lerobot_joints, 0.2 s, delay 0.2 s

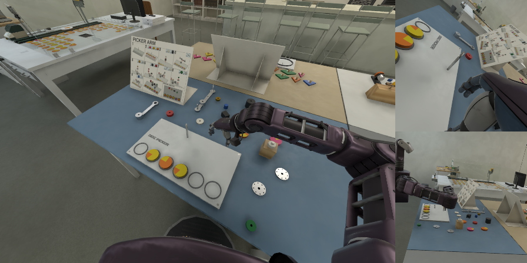R joints 76 41 -82 120 65 -61 27, 446 -13 90, -1 0 -100, 59 81 0, 66, tips 12 0 104, 20 79 105, 5 79 105, -8 34 56, -18 33 50. Torso joints 636. Base. Camera 126 12 512, 62 12 -78, 19 -98 0
{"j1.pos": 76.5, "j2.pos": 41.4, "j3.pos": -81.6, "j4.pos": 119.8, "j5.pos": 65.3, "j6.pos": -60.9, "j7.pos": 27.1, "grip.pos": 82, "thumb_x.pos": 12.4, "thumb_y.pos": 0.0, "thumb_z.pos": 104.4, "index_x.pos": 20.2, "index_y.pos": 78.6, "index_z.pos": 105.4, "middle_x.pos": 5.2, "middle_y.pos": 78.6, "middle_z.pos": 105.3, "ring_x.pos": -8.4, "ring_y.pos": 33.9, "ring_z.pos": 55.5, "little_x.pos": -18.1, "little_y.pos": 32.9, "little_z.pos": 50.2, "t1.pos": 636.3, "forward.pos": 0.0, "left.pos": 0.0, "turn_left.pos": 0.0}

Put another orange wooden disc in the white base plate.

{"j1.pos": 76.0, "j2.pos": 43.2, "j3.pos": -80.9, "j4.pos": 117.4, "j5.pos": 52.5, "j6.pos": -69.8, "j7.pos": 51.3, "grip.pos": 82, "thumb_x.pos": 12.4, "thumb_y.pos": 0.4, "thumb_z.pos": 104.4, "index_x.pos": 20.2, "index_y.pos": 78.7, "index_z.pos": 105.4, "middle_x.pos": 5.2, "middle_y.pos": 78.8, "middle_z.pos": 105.4, "ring_x.pos": -8.4, "ring_y.pos": 34.0, "ring_z.pos": 55.0, "little_x.pos": -17.9, "little_y.pos": 33.0, "little_z.pos": 50.3, "t1.pos": 636.1, "forward.pos": 0.0, "left.pos": 0.0, "turn_left.pos": 0.0}
